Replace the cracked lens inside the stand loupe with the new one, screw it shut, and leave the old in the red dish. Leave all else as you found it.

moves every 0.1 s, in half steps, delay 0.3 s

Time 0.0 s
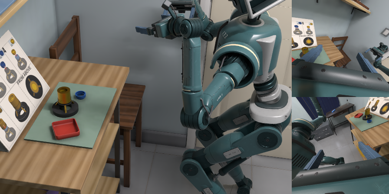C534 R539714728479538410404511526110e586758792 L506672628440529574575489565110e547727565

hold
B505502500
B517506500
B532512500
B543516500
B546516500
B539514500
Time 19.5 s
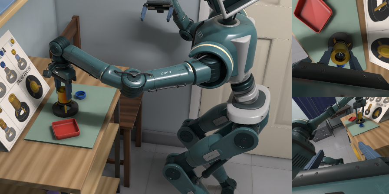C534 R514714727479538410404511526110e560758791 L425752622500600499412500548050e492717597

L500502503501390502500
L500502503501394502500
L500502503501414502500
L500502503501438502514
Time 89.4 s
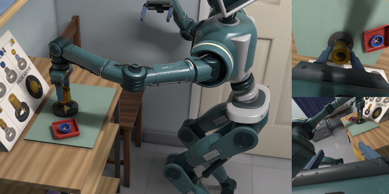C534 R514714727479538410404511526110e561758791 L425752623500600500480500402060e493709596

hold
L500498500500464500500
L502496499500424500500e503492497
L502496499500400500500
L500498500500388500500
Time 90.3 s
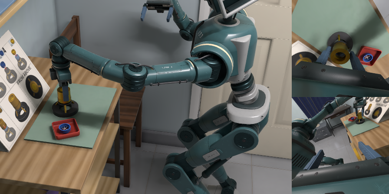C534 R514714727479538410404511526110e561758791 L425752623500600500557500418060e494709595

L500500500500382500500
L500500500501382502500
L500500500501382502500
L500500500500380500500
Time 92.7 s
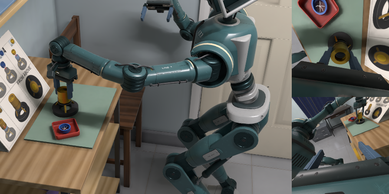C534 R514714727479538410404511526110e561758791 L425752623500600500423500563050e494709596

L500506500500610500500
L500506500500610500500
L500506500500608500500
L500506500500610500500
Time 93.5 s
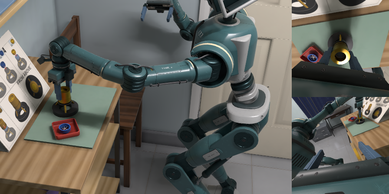C534 R514714727479538410404511526110e561758791 L425752623500600500567500574050e494710596

L500506500498608501500
L500506500498610501500
L500506500498610501500
L500506500498610501500
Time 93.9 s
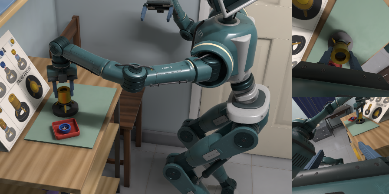C534 R514714727479538410404511526110e561758791 L425752623500600500600500503050e494709596

L500506500500608500500
L500506500500610500500
L500506500500610500500
L500506500500606500500
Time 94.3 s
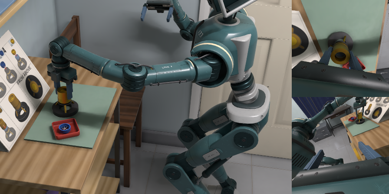C534 R514714727479538410404511526110e561758791 L425752623500600500571500429050e494709596

L502506499500588500500
L502506499500564500514
L500506500500534500510
hold
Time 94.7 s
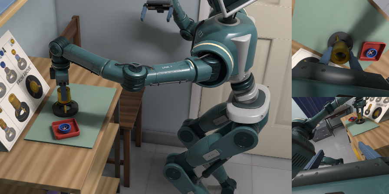C534 R514714727479538410404511526110e561758791 L425752623500600500501500400050e494709596

hold
hold
hold
L500498500500464500500
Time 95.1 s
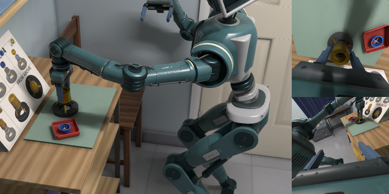C534 R514714727479538410404511526110e561758791 L425753623500600500479500402060e494709595

L498494501500426500500
L498496501500402500500
L501498502500390500500
L500500500500384500500
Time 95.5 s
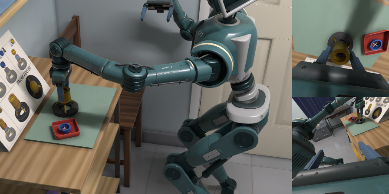C534 R514714727479538410404511526110e561758791 L425752623500600500506500400060e494709596

L500500500500384500500
L500500500500384500500
L500500500500384500500e506494498
L500500500501384502500
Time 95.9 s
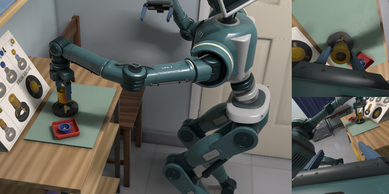C534 R514714727479538410404511526110e561758791 L425752623500600500579500438060e493709596

L500500500501382502500
L500500500500382500500
L500502500500384500500
L500500500500384500500
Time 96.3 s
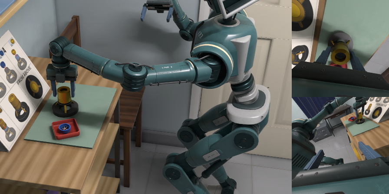C534 R514714727479538410404511526110e560758791 L425752623500600500598500521060e494709596

L500500500500384500500
L500500500500384500500
L500500500500384500500
L500500500501384502500
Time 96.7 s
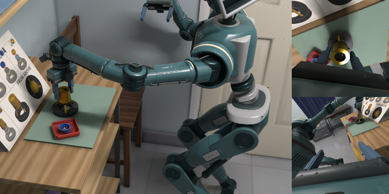C534 R514714727479538410404511526110e560758791 L425752623500600500547500588060e494709596

L500500500501384502500
L500500500500384500500
L500500500502382499500
L500500500500384500500
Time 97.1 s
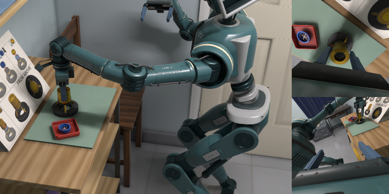C534 R514714727479538410404511526110e560758791 L425752623500600500463500593060e494709596

L502500499500388500500
L500500500500408500500
L500500500500434500460
L500500500500464500460
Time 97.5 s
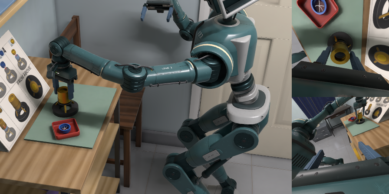C534 R514714727479538410404511526110e560758791 L425752623500600500405500531060e494710596

L500500500500488500460
L500500500500498500490
L500500500500506500490
L500502500500538500490e502494499
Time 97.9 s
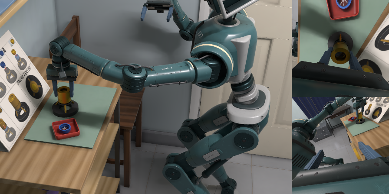C534 R514714727479538410404511526110e560758791 L425752623500600500400500500050e494710596

L500506500500572500500
L500506500500598500500
L499506498500612500500
L497506500500618500500
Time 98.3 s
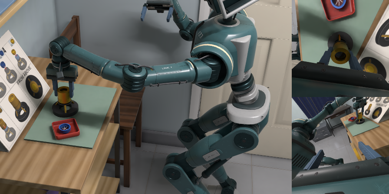C534 R514714727479538410404511526110e560758791 L425752623500600500404500527049e494709596

L497506500500616500500
L497506500500618500500
L497506500500618500500
L498506501500618500500
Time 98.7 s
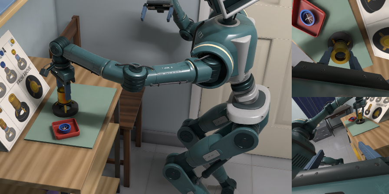C534 R514714727479538410404510526110e560758791 L425752623500600500457500590049e494709596

L497506503498618501500
L497506503498618501500
L497506503500618500500
L497506503500618500500
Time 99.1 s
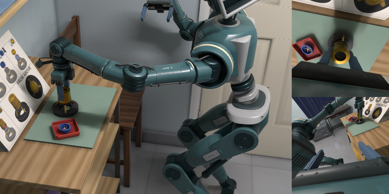C534 R514714727479538410404511526110e560758791 L425752623500600500542500591049e494710595

L497506503498620501500
L498506504498620501500e503494497
L498506504500618500500
L498506504500618500500
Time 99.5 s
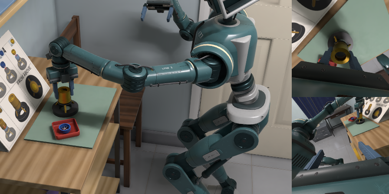C534 R514714727479538410404511526110e560758791 L425752623500600500597500525049e494710596

L500506503500618500500
L500506503500618500500
L500506503500616500500
L500506503500594500500
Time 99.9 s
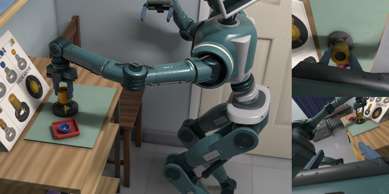C534 R514714727479538410404511526110e560758791 L425752623500600500581500442049e494709596

L500506503500568500500
L500506503500538500500
hold
hold
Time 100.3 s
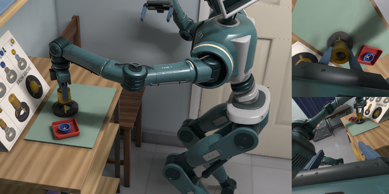C534 R514714727479538410404511526110e560758791 L425752623500600500525500403049e494709596

L501506502
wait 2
L501506502500512500500
L501506502500524500500
L501506502500522500500
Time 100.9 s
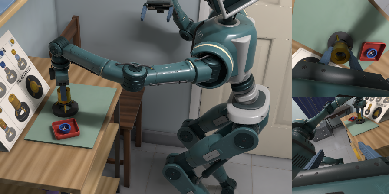C534 R514714727479538410404511526110e560758791 L425752623500600500519500402049e494709596

L501506502500516500500
hold
hold
hold
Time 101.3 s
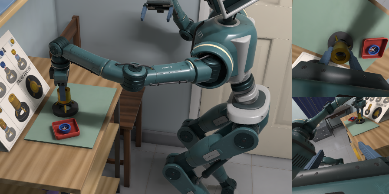C534 R514714727479538410404511526110e560758791 L425752623500600500505500400049e494709596

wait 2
L501506502500512500500
L501506502500524500500
L501506502500522500500
L501506502500516500500
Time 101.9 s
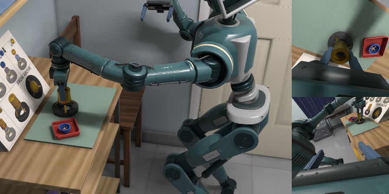C534 R514714727479538410404511526110e560758791 L425752623500600500500500400049e494709596

hold
hold
hold
hold
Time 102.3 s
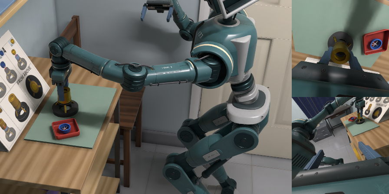C534 R514714727479538410404511526110e560758791 L425752623500600500488500401049e494709596

hold
L501506502500500500514
L501506502500500500511
L500502500
hold
L500498500500482500500
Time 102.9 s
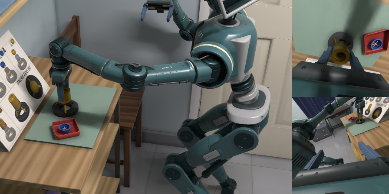C534 R514714727479538410404511526110e560758791 L425753623500600500488500401062e494709596

L500496500500452500500
L500494500500424500500
L500496500500408500500
L500500500500400500500
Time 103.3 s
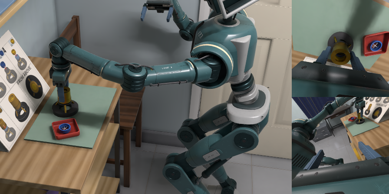C534 R514714727479538410404511526110e560758791 L425753623500600500505500400060e494709596

L500502500500396500500
L500500500501394502500
L500500500501396502500
L500500500500396500500e502494499
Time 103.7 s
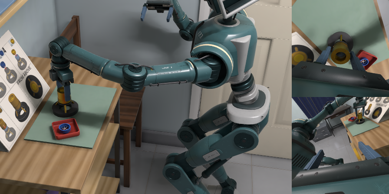C534 R514714727479538410404511526110e560758791 L425752623500600500570500429060e494709596

L500500500500396500500
L500500500500396500500
L500502500500396500500
L500500500500408500500
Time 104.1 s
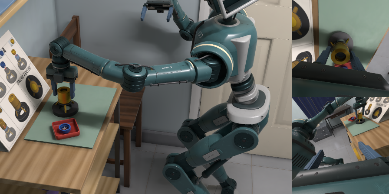C534 R514714727479538410404511526110e561758791 L425752623500600500600500499060e494709596

L500498500500428500500
L500500500500454500460
L500500500500480500460
L500500500500496500460
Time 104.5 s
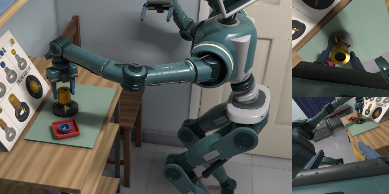C534 R514714727479538410404511526110e561758791 L425752623500600500579500561060e494709596

L500500500500500500490
L500502500500516500490
L500504500500542500490
L500504500500556500500
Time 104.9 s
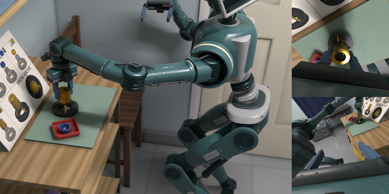C534 R514714727479538410404511526110e561758791 L425752623500600499573500568050e494709596

L500504500500556500500
L500504500500542500500
hold
L500504500500506500500
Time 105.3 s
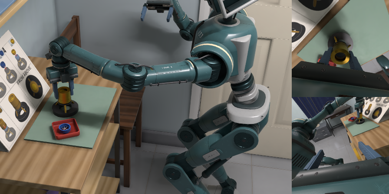C534 R514714727479538410404511526110e561758791 L425752623500600500592500539050e494709596

hold
hold
hold
L500504500500528500500
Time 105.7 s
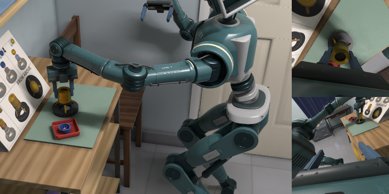C534 R514714727479538410404511526110e561758791 L425752623500600500595500531050e494709596

L500504500500554500500
L500504500500558500500
L500504500500552500500
L500504500500532500500
L499504498500514500500
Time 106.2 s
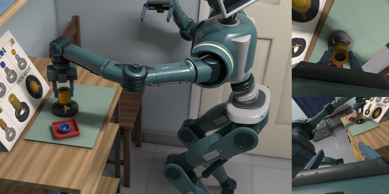C534 R514714727479538410404511526110e561758791 L425752623500600500600500507050e494709596

hold
L499504498
hold
hold
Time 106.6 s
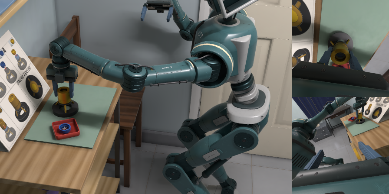C534 R514714727479538410404511526110e561758791 L425752623500600500599500489050e494709596

L499504498500530500500
L499504498500556500500
L499504498498562501500
L500502500500552500500
L498502501500532500500
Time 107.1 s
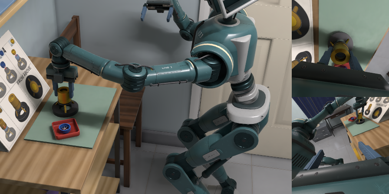C534 R514714727479538410404511526110e561758791 L425753623500600500595500470049e494709596

hold
L500502500500506500500
hold
hold
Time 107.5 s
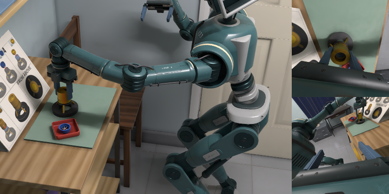C534 R514714727479538410404511526110e561758791 L425753623500600500586500448049e494709596

L500502500500502500527
hold
hold
L500500500
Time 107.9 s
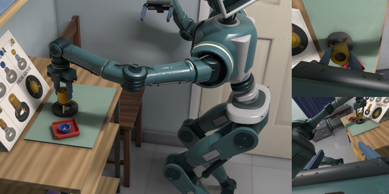C534 R514714727479538410404511526110e561758791 L425753623500600500585500448054e494710596

hold
hold
L500496500
L500484500
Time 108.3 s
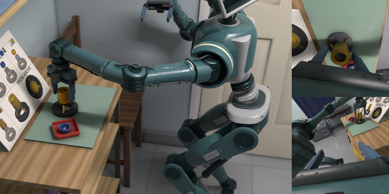C534 R514714727479538410404511526110e561758791 L425753623500600500585500447076e494710596

L500466500
L503448500500498503500
L506438501499492508500
L520440499501480520500
L541448500501470530500
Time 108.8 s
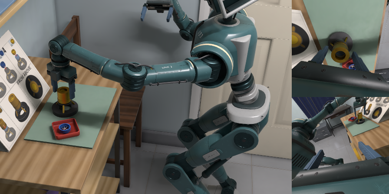C534 R514714727479538410404511526110e561758791 L425748623500600500585500447076e494707596

L561462499504466536500
L574474501506466536500e565506413
L578482503508468532500
L573484504509472526500
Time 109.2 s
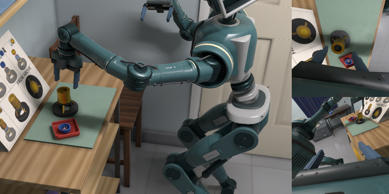C534 R514714727479538410404511526110e561758791 L431736623483599499591516462076e502705583

L557488503508480519500
L537494501505490512500
L518498500
L506498501500498500500
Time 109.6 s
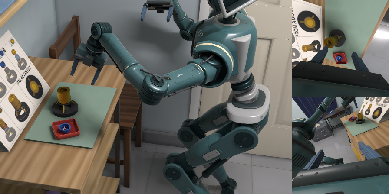C534 R514714727479538410404511526110e561758791 L447731624461592498591539484076e513707570

L500500500
hold
hold
hold
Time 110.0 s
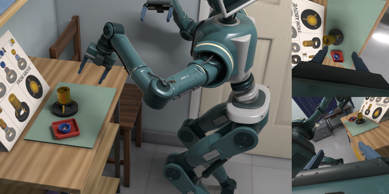C534 R514714727479538410404511526110e561758791 L451730624457590498590542487076e515707569

hold
hold
hold
hold
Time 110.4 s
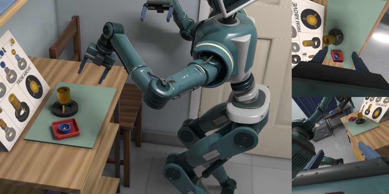C534 R514714727479538410404511526110e561758791 L451730624458591498590542487076e515707569

hold
hold
hold
hold
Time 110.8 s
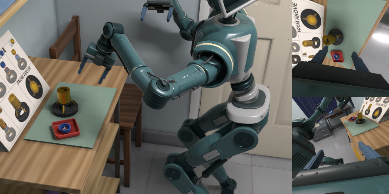C534 R514714727479538410404511526110e561758791 L451730624458591498590542487076e515707569

done
